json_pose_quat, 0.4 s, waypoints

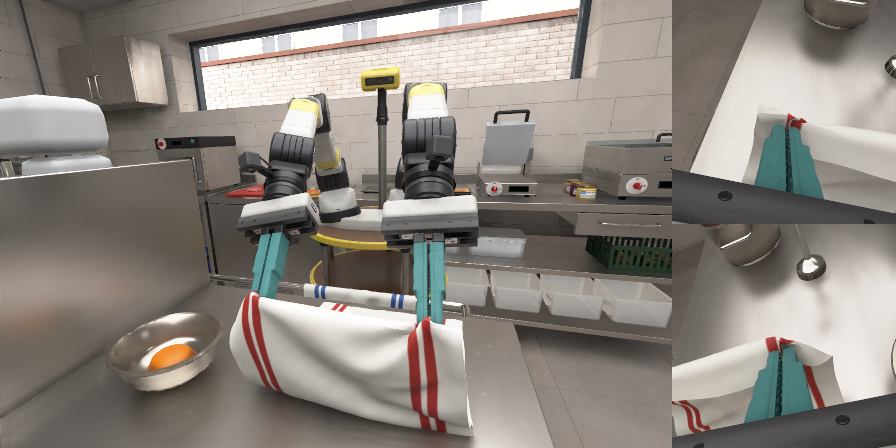R 942 50 1043, 76 17 -62, 6 -98 -19, 2. L 947 256 1043, 73 7 -68, 1 -100 -10, 2. Camera 1265 266 1232, -91 -32 -26, -32 95 -4
{"right": {"position": [0.942, 0.050, 1.043], "rotation": [0.098, -0.901, 0.012, -0.423], "gripper": 0.002}, "left": {"position": [0.947, 0.256, 1.043], "rotation": [0.045, -0.915, 0.016, -0.400], "gripper": 0.002}}

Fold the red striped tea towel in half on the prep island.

{"right": {"position": [1.008, 0.046, 0.989], "rotation": [0.124, -0.840, 0.016, -0.528], "gripper": 0.000}, "left": {"position": [1.014, 0.255, 0.991], "rotation": [0.058, -0.866, 0.014, -0.497], "gripper": 0.000}}
